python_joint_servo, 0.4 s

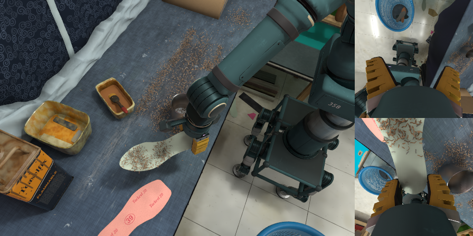R joints 15 38 -26 89 -1 41 5, 522 -495 138, 4 -3 -100, -62 -78 0, 50. L joints -44 30 -2 86 -14 79 46, 456 -91 429, 0 0 -100, 0 -100 0, 87. Torso joints 210. Camera 808 -454 747, -46 -15 -87, -43 90 8
right.servo_j([0.256, 0.662, -0.455, 1.560, -0.026, 0.724, 0.089])
right.gripper.move(0.050)
left.servo_j([-0.763, 0.519, -0.042, 1.493, -0.245, 1.372, 0.802])
left.gripper.move(0.087)
torso.move(0.210)

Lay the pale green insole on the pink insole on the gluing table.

right.servo_j([0.347, 0.923, -0.338, 1.043, -0.035, 0.976, -0.108])
right.gripper.move(0.041)
left.servo_j([-0.763, 0.520, -0.042, 1.491, -0.244, 1.373, 0.802])
